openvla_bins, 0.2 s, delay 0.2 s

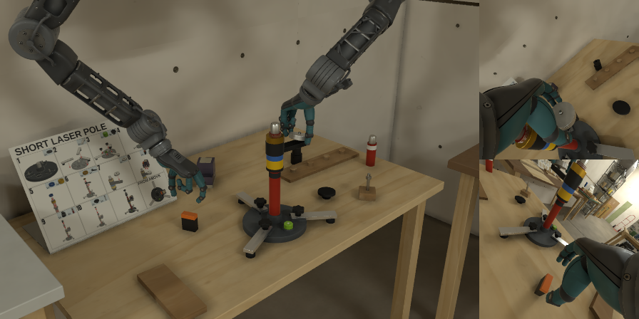R -146 97 1433, 3 90 43, 92 14 -36, 66, tips 15 6 124, 24 88 125, 6 87 125, -10 41 66. L 160 -66 1420, -1 92 40, 57 33 -75, 65, tips 15 -7 124, 24 -86 125, 6 -87 125, -10 -40 66. Base. Camera 805, -2 -91 -42

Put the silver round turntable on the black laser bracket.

128 128 128 128 128 128 177 128 128 128 128 128 128 128 128 128 128 128 128 130 127 129 115 124 138 175 128 128 128 128 128 128 128 128 128 128 128 128 128 128 128
